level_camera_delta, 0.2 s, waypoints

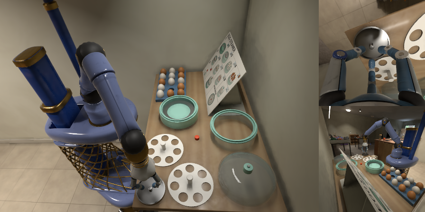R -141 714 365, 0 100 0, 80 0 59, 35, tips 0 -26 147, 22 13 147, -22 13 147. Base. Camera 780, -9 67 74, 99 13 0

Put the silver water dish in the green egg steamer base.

R499502499500500500501t500500500i500500500m500500500
